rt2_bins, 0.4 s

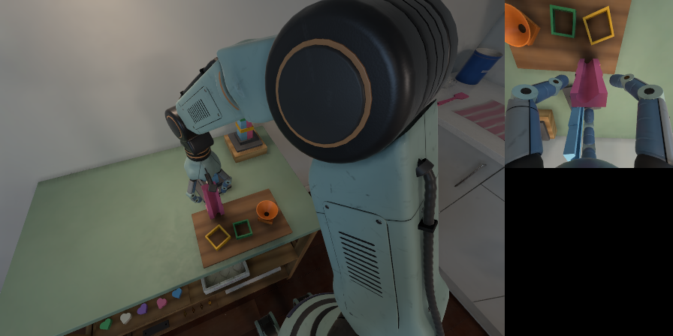R 426 165 152, 0 0 -100, 45 89 0, 70, tips 0 -43 147, 38 22 147, -37 22 146. Base. Camera 44 181 667, 60 -25 -76, -38 -92 0

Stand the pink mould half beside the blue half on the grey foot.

0 128 128 100 128 128 128 129 128 128 128 128 128 128 128 128 128 128 128 128
